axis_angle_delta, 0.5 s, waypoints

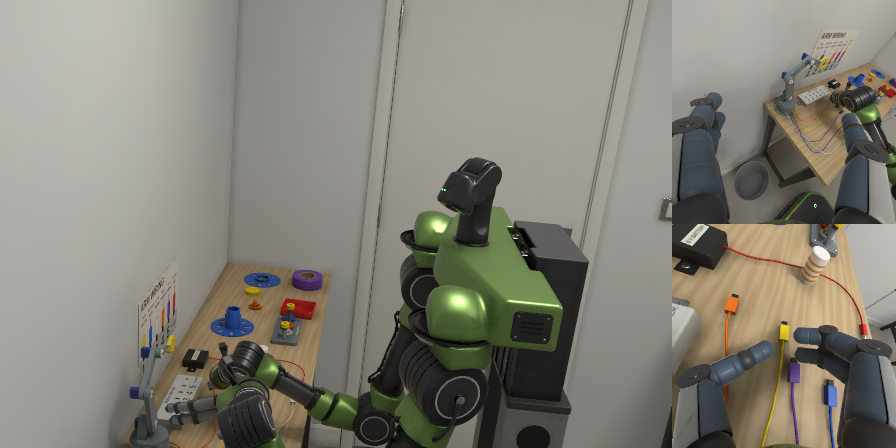R 531 -387 42, -8 -81 -58, -91 -17 37, 19, tips 0 -19 129, 12 18 131, -12 18 131. L 500 140 315, 67 -63 -39, -63 -76 14, 126, tips 0 75 145, 12 -74 147, -12 -74 147. Base. Camera 255 1310 1046, 3 -95 -30, -99 -6 9

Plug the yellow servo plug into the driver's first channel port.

right position: -0.6 -3.2 -3.3; rotation: -0.11 -0.03 0.99 0.4; gripper: 1.8; thumb: 0.0 0.1 0.0; index: 0.0 -0.2 0.0; middle: 0.0 -0.2 0.0
left position: 0.0 0.0 0.0
base: 0.0 0.0 0.0
